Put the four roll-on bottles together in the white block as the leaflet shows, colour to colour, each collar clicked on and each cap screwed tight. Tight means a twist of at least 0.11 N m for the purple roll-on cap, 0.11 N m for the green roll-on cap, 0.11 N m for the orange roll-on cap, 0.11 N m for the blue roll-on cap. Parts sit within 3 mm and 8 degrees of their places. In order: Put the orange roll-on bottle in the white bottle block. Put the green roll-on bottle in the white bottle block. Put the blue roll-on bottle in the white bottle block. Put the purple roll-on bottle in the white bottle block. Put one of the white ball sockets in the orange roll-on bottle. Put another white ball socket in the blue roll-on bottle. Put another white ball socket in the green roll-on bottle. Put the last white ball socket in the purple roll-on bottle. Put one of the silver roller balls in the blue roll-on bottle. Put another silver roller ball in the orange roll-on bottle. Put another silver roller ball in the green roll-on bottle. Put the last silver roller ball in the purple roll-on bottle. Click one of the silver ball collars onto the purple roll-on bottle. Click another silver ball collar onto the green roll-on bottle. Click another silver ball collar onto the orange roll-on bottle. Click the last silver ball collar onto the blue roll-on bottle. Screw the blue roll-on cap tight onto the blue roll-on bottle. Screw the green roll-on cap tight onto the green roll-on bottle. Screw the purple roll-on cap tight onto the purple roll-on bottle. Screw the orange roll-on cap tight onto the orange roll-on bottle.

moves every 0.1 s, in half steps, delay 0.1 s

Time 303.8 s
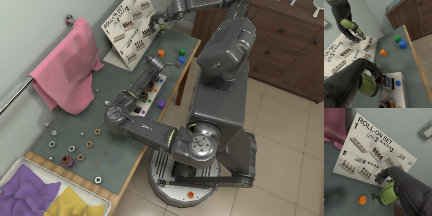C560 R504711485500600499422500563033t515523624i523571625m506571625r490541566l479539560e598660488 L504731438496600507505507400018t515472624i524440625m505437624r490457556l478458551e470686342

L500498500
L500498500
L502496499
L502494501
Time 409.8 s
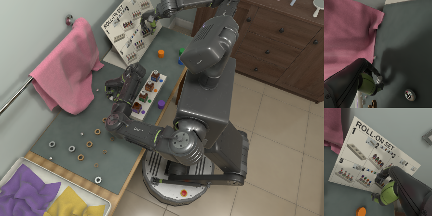C560 R493711487500600499422501563033t515523624i523571625m506571625r490541566l479539560e587661491 L448754408476582448591500459009t515470624i515436626m506456567r490459560l479460555e468709347

Lm500501503r500501503l500501502
Li500494500m500501504r500502503l500501504
Lt500502500m500500505r500501503l500501503
Lr500500502
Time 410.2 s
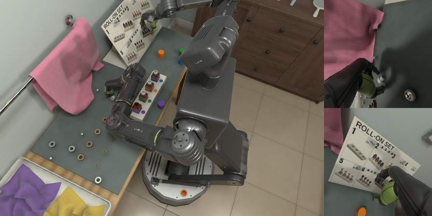C560 R493711487500600499422501563033t515523624i523571625m506571625r490541566l479539560e587661491 L448754407476582448591500459022t515479624i515427626m506457570r490460563l479461557e469709347

Lr500500502l500500501
Lr500500502
hold
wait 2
L501496498502498501500
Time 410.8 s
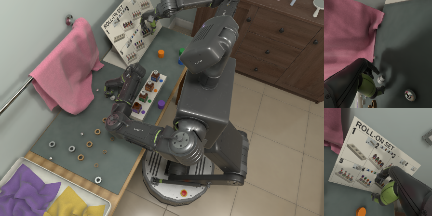C560 R493711487500600499422501563033t515523624i523571625m506571625r490541566l479539560e587661491 L448754407476582448591500459023t515480625i515427626m506457574r490460566l478461559e468709347

L501494498504498499500
L501490498509500496500
L499484496517500492500e485496478
L496484491521500489500
